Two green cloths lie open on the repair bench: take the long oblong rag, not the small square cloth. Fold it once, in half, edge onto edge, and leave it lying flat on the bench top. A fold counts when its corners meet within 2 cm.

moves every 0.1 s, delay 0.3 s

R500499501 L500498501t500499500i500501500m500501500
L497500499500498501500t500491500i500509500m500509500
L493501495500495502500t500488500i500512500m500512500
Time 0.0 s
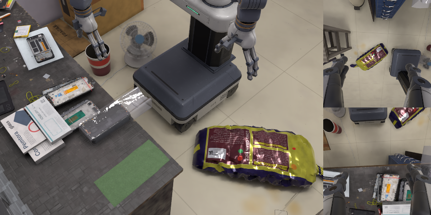C554 R433713473500600500566500425126t500425646i512574647m488574647e443657496 L557692433500600500434500575126t500575645i512426647m488426647e558641457

L486504488500490504500t500489500i500511500m500511500
L478507481500486506500t500491500i500511500m500511500
L474510478500483508500t500493500i500511500m500511500
L473511477500482508500t500494500i500511500m500511500
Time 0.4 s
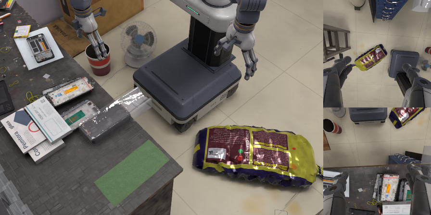C554 R433713473500600500566500425126t500425646i512574647m488574647e443657496 L555692432498600500430498572112t500566646i512436647m488436647e558641455

L473510477500481508500t500494500i500511500m500511500
L473511477500481509500t500494500i500511500m500511500
L474511478500481509500t500493500i500511500m500511500
L474512478500482508500t500492500i500504500m500504500
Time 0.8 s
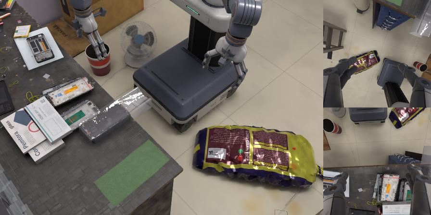C554 R433713473500600500566500425126t500425646i512574647m488574647e443657496 L544697422488599499416490553091t500557646i512448647m488448647e554645447

L474513478500482508500t500491500i500505500m500505500
L474514478500482509500t500491500i500504500m500504500
L474514479499481509500t500496500i500500499m500500499
L474515479499481508500t500496499i500506499m500506499
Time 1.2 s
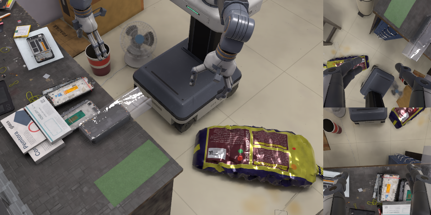C554 R433713473500600500566500425126t500425646i512574647m488574647e443657496 L533702412477597495406479528073t500549646i512458647m488458647e550650440

L475517480500482508500i500501500m500501500
L476518480500482508500t500493499i500506500m500506500
L476519480500482508500t500484498i500512499m500512499
L477520481500482508500t500499500i500499500m500499500
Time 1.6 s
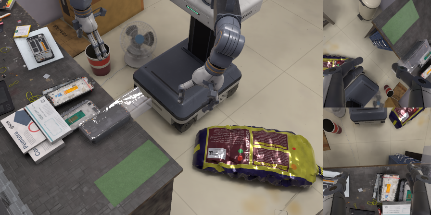C554 R433713473500600500566500425126t500425646i512574647m488574647e443657496 L522709402468594487405468503063t500542646i512462646m488462646e546657435

L478522482500482508500
L479523484500481508500
L480526485500481508500
L482528486499482508500
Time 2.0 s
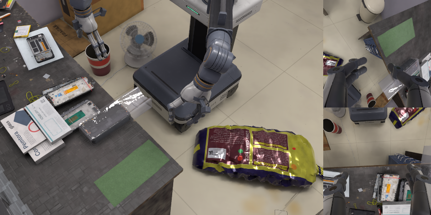C554 R433713473500600500566500425126t500425646i512574647m488574647e443657496 L512718393462590479412458479049t500533645i512468646m488468646e541666431

L485530488499482508500
L488529491500483508500
L492524495500486506500
L496516498500491504500
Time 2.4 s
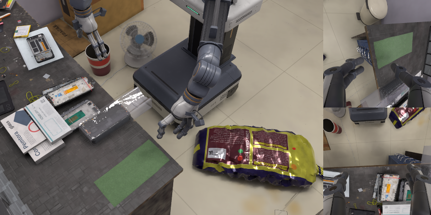C554 R433713473500600500566500425126t500425646i512574647m488574647e443657496 L504730386458585469426448457059t500539645i512462646m488462646e535678430

L498508500499495502500
hold
hold
L501498501500500500500
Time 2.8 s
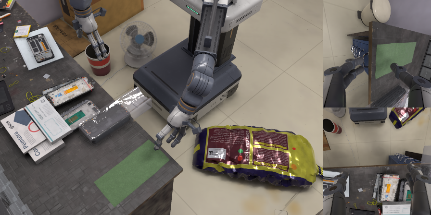C554 R433713473500600500566500425126t500425646i512574647m488574647e443657496 L501739383458582462439443445059t500539645i512462646m488462646e532688431

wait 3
L500497502
hold
L500497502
hold
hold
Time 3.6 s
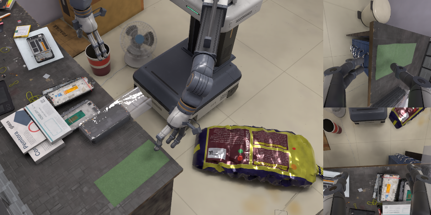C554 R433713473500600500566500425126t500425646i512574647m488574647e443657496 L501740383458582461440443444059t500539645i512462646m488462646e532689432

L498503501
L495509501t500499500i500501500m500501500
L493517502500499500500
L493521502
L495518502t500496500i500503500m500503500
